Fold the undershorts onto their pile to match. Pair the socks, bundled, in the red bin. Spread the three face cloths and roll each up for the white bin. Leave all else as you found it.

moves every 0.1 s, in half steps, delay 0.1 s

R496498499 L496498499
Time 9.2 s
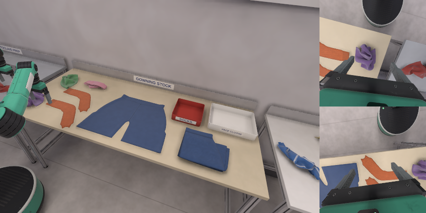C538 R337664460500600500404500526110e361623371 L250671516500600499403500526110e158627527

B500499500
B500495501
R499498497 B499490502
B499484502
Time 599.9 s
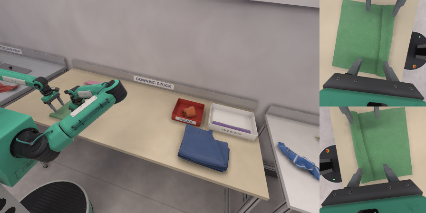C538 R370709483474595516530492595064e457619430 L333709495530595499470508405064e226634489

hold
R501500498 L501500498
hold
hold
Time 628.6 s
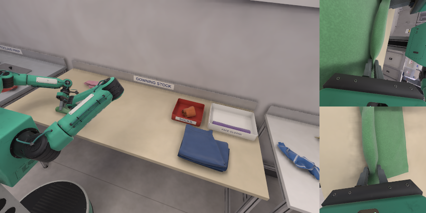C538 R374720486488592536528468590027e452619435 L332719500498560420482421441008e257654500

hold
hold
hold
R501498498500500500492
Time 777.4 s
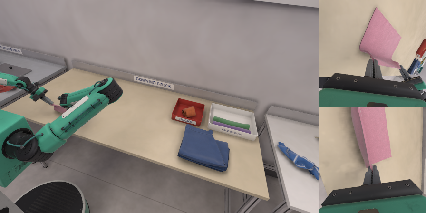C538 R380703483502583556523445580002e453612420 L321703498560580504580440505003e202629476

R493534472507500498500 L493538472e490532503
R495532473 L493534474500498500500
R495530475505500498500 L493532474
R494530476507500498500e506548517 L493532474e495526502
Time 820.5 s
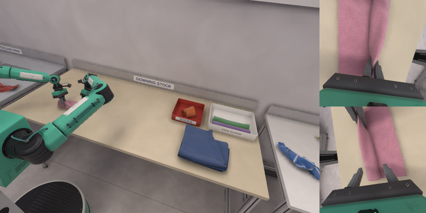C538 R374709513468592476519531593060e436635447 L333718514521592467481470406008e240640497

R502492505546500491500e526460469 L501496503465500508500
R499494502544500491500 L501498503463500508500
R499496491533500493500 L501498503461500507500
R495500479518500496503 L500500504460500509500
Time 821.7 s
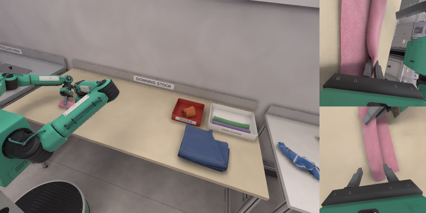C538 R372709507477595520519484597063e446621434 L334719516512559420488421440008e260658501

R500500500
hold
hold
hold
R504512518510500497507
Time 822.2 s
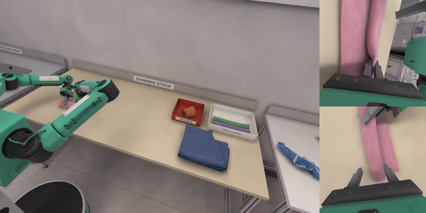C538 R373709507477595520519484597063e446621434 L334719516512559420488421440008e260658501

R506526534517500495506
R505534527
R503534510504500500500e491514514
R502530501e494512511 Le512498502
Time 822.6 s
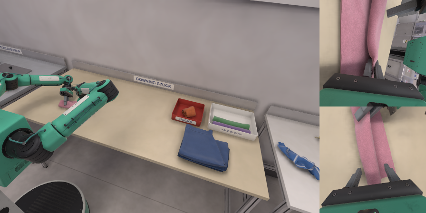C538 R374715513478594527519477595069e445623436 L334719516512559420488421440008e260658501

R499522497502500501485 L499496497
R499514497
R499506497500500500491
R499502497
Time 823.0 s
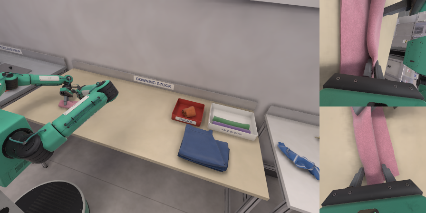C538 R374720513478594528519476595046e444625438 L334719516512559420488421440008e261657501

R499502497500500500490
R501502498500500500490
hold
hold
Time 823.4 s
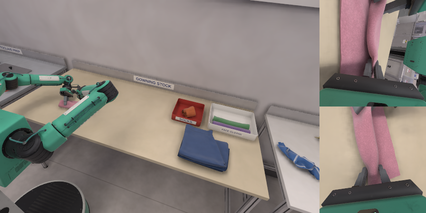C538 R374720513478594527519476595035e444625438 L334719516512559420488421440008e261657501

R499498497501500498493
R499500497
hold
hold
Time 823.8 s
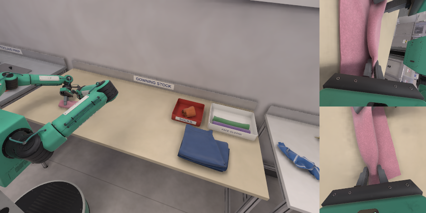C538 R374721513479594528519476595028e443625438 L334719516512559420488421440008e261657501

hold
R499496497500500500490
R499492497500500500490
R500492500502500501492
R500492500
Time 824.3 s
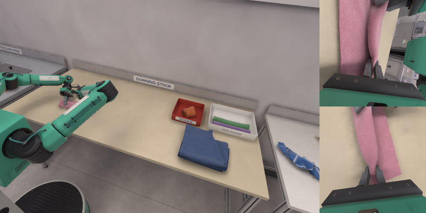C538 R374720513479594528519476595019e443625438 L334719516512559420488421440008e261657501

hold
hold
R499500497500500500493
R499498497
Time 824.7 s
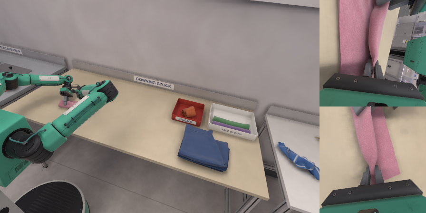C538 R374719513478593528519476595014e444625438 L334719516512559420488421440008e261657501

hold
hold
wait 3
L500496496518500496500
R499496497503502499500 L498494493540500491500
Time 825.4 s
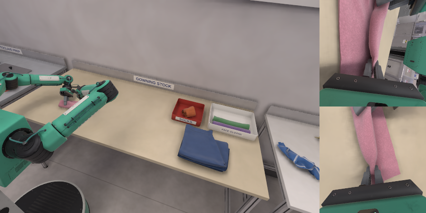C538 R374719513478593528519476595011e444625438 L334719516512559420488421440008e261657501

R498494495 L497490490550500491500
R498496493504500500500 L497492490550500491500
R500498494504500500500 L498496493551500489500
R500498494504500500500 L498500493551500489500e450450486
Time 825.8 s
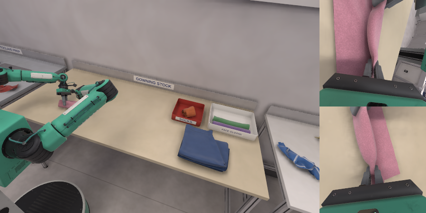C538 R373719512479593530519474595011e444624437 L334718515516581443484445418008e248647500

R498498493507500498500 L498500493550500491500
R499498491511500498500e505506498 L499500491550498491500
R499498491511500498500e513512494 L497502490548498490500
R499496491511500498500e513514494 L498500489548500490500
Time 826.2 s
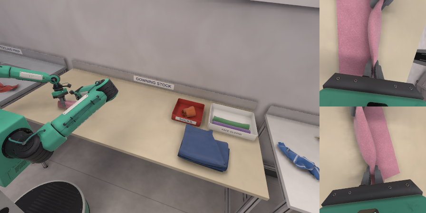C538 R373719511480592535519469593011e444623436 L333718514522594476481480404008e238636496

R498496489514500497500e513512494 L498500489548500490500
R499498487514500497500e515516493 L498500489548500490500
R497498484518500496500e521524491 L498500489548500490500
R497498484523502496500e521528491 L497502486548500492500e486500497
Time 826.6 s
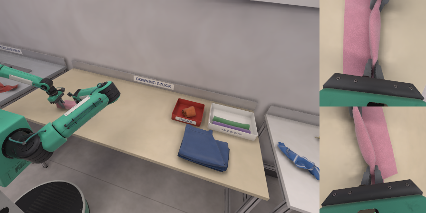C538 R373718509482588543518460590011e447625434 L333719512529595510481516403008e233627492

R498498482525502496500 L498500489548500492500e479536505
R495498483521500495511 L497498490545498489514e485544507
R495498483 L498496489
R496498482500500500523 L499494487505500498523
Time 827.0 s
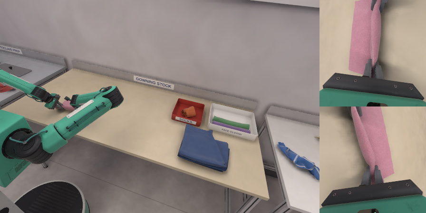C538 R372718506485581557517446582017e452630432 L332719509535585540483548414017e230630492

R496496482492500504500 L499494485495500502500
R496494482490500503518 L497494484492500504518
R499490487491500501500 L498492489490500503500
R499492487487500501500 L497490490489500502500
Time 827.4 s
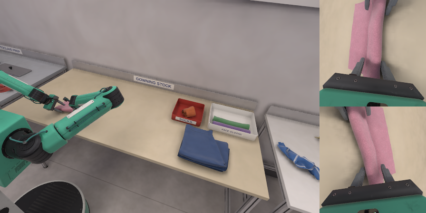C538 R372717503484582555517448584057e452629431 L332718506535585540483548414058e230630492

R500480494473500505500e494484500 L498480495477500504500
R500470496459500508504e496490500 L497470497463500508504
R499452502452500510500e492492505 L501452503456500509500
R500440504450500509500 L503440503456502509500
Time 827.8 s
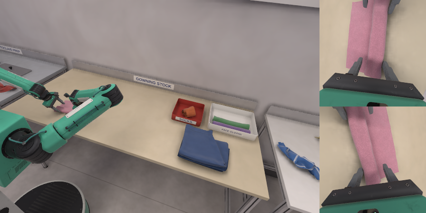C538 R372714501481591538519465592061e451626431 L331715505532591525482532407062e229625490

R497454501465498508500 L502454501471502504500
R496482499
L499498497497500501500
hold
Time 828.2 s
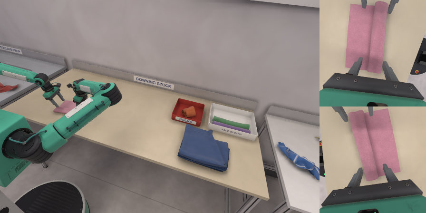C538 R371705502476596515520490598061e450626432 L332706507529596505481511402062e229623490

hold
R496510505490498503490 L505508504489496500490
R493518512479494505479 L507518509478494501479
R493526514474492507500 L508526512472492500500
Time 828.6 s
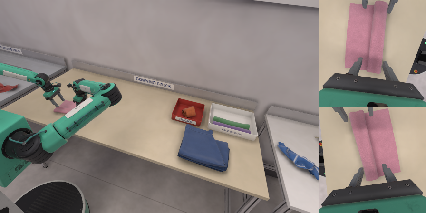C538 R371707503474596510518495598042e448629435 L332707507528596500482505402045e231626491

R492524510474492507490 L507524509472492500490
R494522504475492505500 L506522502474492501500
R496522500476492506500 L504522500476494502500
R499526497483496505500 L503528499482496502500
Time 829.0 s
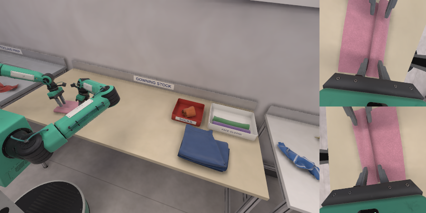C538 R370711505470595492513513598030e445635440 L334712509528595484488487402031e233631494

R501530498491500501500 L501530498491498501500e512522509
R501528496494500500500 L499526497496500500500e511514506
R500520496496500500495 L500518496496500500495
R500510496496500500500 L500510496496500500500
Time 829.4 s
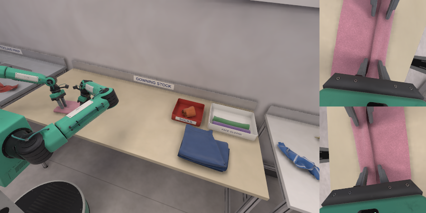C538 R370718505468593482511522597030e442641444 L334718509527593476489478403031e235636495

R500502496496500500495 L500502496496500500495
R500498496 L500498494
R498498493498500499496 L499498491498500499495
R499496491506500500500 L499498491504500500500
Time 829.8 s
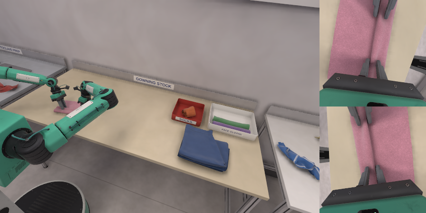C538 R369719505468592479511525596020e442642444 L334720508527592473490475404021e235637496

R498496493515500499495 L500496494513500499496
R500494494520500499500e514482486 L500494494520500499500
R500496494518500498497 L500494494520500497497
R500496494516500497500 L498496495516500497500
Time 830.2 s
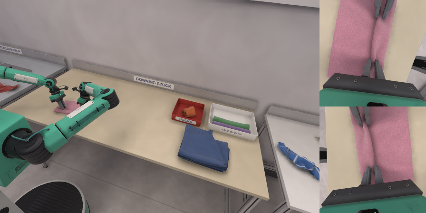C538 R369719503469594487511517598011e444640442 L334719507528594480489483402012e234635495

R500496494513500499497 L498496495513500499497
R500496496511500500500 L500498494511500500500
R500496494511500500500 L500498494511500500500
R500498496511500498500 L500498496511500498500
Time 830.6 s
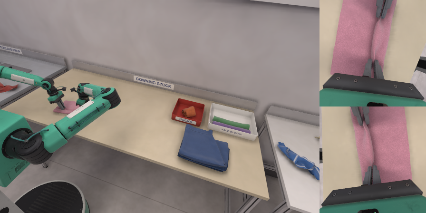C538 R369718503470595497511507599004e446637439 L334719506529595490489493401008e233632494

R499498497511500498500 L499496497511500498500
R499498497506500500490
hold
hold
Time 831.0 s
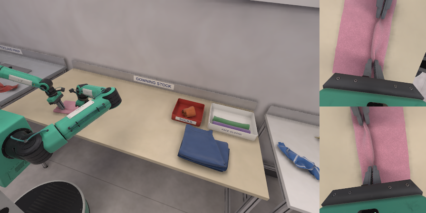C538 R369718502471596503511500599003e448636438 L334719506530595497489500401008e232630493

hold
hold
R500490494507500498500 L498490493508500501500
R500482489514500497500 L500484489515500499500e505472493
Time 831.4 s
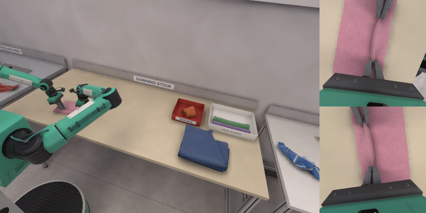C538 R369718502470595503511500599003e448636438 L334719506530595497489500401008e232630493

R499478487518500498500 L499480485518500498500
R497482484518500498500 L499482487516498497500
R499484487515500499500 L499484487513498499500
R499486487513500499500 L499486487511500498500
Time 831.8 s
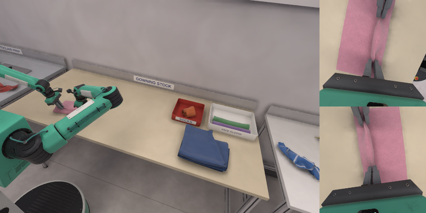C538 R369714500472595515511487599003e450631434 L333715504531595509490512401008e232624491

R499488485511500498500e504480489 L497488484511500498500
R498488482511500498500 L497488484513500499500
R496490482511500498500 L498490482513500500500
R498494482513500499500 L499492480511500500500
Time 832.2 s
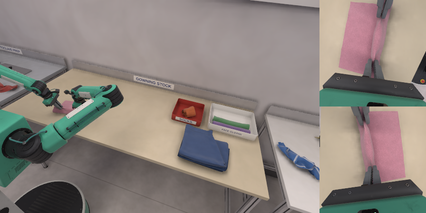C538 R369712497473594523511479597003e452627431 L333713501532593517490521403008e232620490

R498496482513500500500 L498496482511500498500e508488496
R499496480513500499500 L496498482513500499500
R498500478513500499500 L498500478515500499500
R496502477513500499500 L498502478513500499500
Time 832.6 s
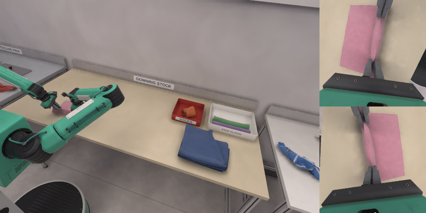C538 R368711493474591532510470595003e454625428 L333712497533591525490530405008e233618489

R497502484e501494496 L499502485
hold
hold
hold
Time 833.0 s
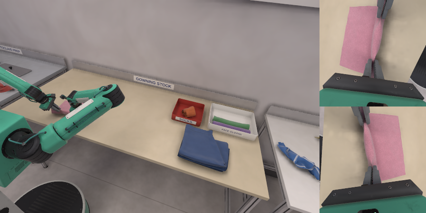C538 R368712491474590536510466593003e454624427 L333713495533590529490534407008e233618489

hold
R498500493504500500500 L498502493503500499500
R497504486 L499506491504500500500
R498508482504500500500 L499508491504500500500
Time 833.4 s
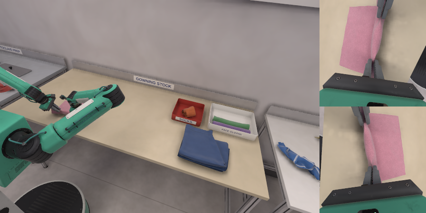C538 R368712490474589537510465593003e454624427 L332713494534589530490535407008e233618489

R498510482504500500500 L499508491504500500500
R499510485506500500500 L499508491504500500500
R497508486 L499508491504500500500
R497510486503500499500 L498510493
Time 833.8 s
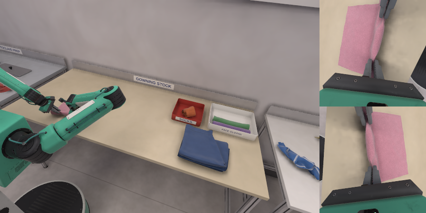C538 R367715486474588540510462592003e456626426 L332715492534588533490539408008e235621491

R497512484 L498512493
R499514485 L498512493e509504503
R499512487 L499512491e511506504
R500510489 L499510491
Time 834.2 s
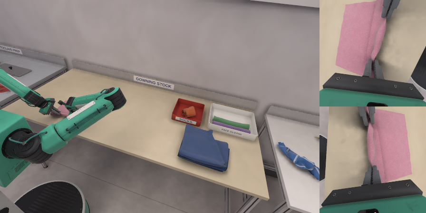C538 R367718484475588540510461592003e456628426 L332718491534588534490539408008e236622491

R499506491500500500513 L500506496500500500508
R500504494496500500500 L499504497496500500500
R500500496491500501525e492486504 L500502496491500501519
R498500499487500501500 L500500496487500501500
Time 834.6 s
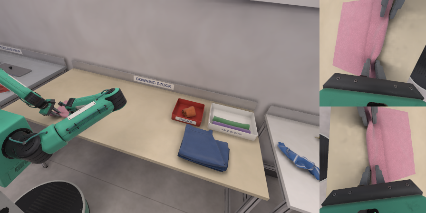C538 R367719483475589538510464593026e457629426 L332720491534589532490537408026e236623492

R499498502487500501516 L499498497487500501515e487508500
R499498502487500501500 L498498499487500501500
R499496502487500501514 L498500499487500501515
R499488502482500502500 L501490498484500503500
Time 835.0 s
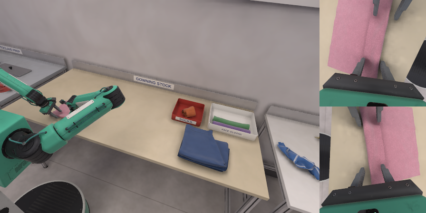C538 R367719483474592529511473596059e455626427 L332720490532592523490527404057e234624492

R501476503480500503513 L500478496480500503514
R501462503478500502500 L499460497478500502500
R499454502480500501500 L500452500478500502500
R498468499487500501500 L500466500485500501500e492490493
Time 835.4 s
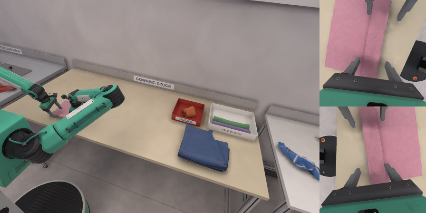C538 R367713484472595515511488599076e454625428 L332714490531595509489513401076e232621490

R498488499e494496504
R501498498
hold
hold
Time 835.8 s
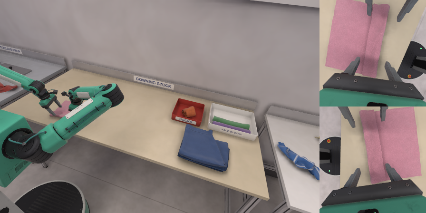C538 R367711484471595511511492599076e453623428 L332711491531595504489508401076e231619489

hold
R501506509 L499508502499500502500
R501516520498500499500 L500516506497500501500
R501522520496500500500 L501520509496500500500
R500524511496500500497 L500522506496500499497
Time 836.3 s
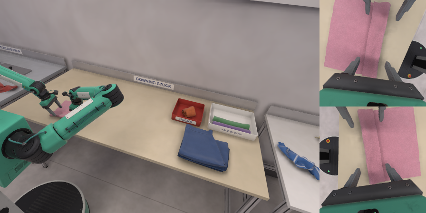C538 R368712486471595510511493599076e453625429 L332713491530595504489507401076e231621490

R500524504 L500526500
R500526500 L501526498
R499526497 L501524498
R499520497502500501486 L499520497502500501486
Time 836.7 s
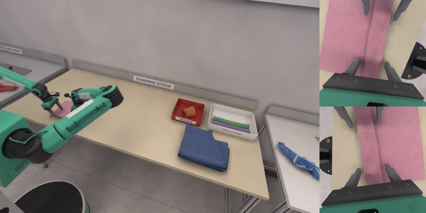C538 R368718488471595508511495599073e452629432 L332719492530595502489505401073e232624491

R500510496 L499510497
R500502494503500499492 L500502496503500499492
R500498494503500499500 L500498494504500500500
R498498495504500500490 L498498493504500501490
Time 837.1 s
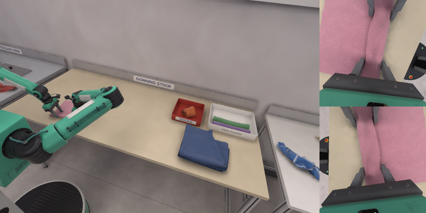C538 R368721488471595509511494599051e452630432 L332722492530595503489507401051e233626492

R498498493504500500490 L498498493502500501490
R499498491503500499493 L498498493503500499493
L498498493
R500498494502500501500 L500498494
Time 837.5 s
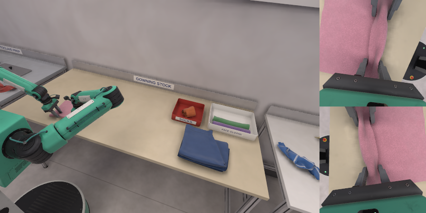C538 R367721486472595512511491599034e452629431 L332722491531595505489509401034e233625492

hold
R500498496 L500498496502500501500
hold
hold
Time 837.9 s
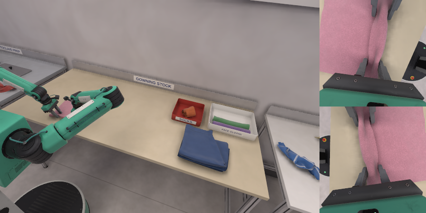C538 R367721486471595512511490599034e452629431 L332722490530595506489509401034e233625492

R500498500498500499515 L501498498498500499515
R500498500496500499530 L501498498496500500530
R500498500496500500500 L499498497496500500500
R500496500 L499496497
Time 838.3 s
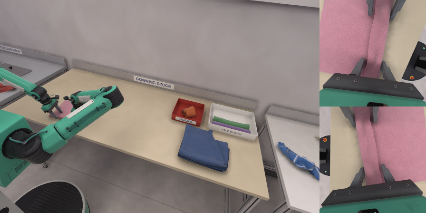C538 R367721486472595511511492599062e452629431 L332722490530595504489508401062e233625492

R501488498 L499490497498500499500
R500480496500500500497 L499480497498500499497
R498468495e500484494 L500468496500500500500e498480493
R500462496e498480493 L500464494
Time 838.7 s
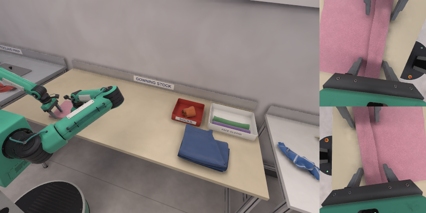C538 R368719486471595510511493599061e452629431 L332720490531595503489506401061e232625491

R500474496 L500474494
hold
hold
hold
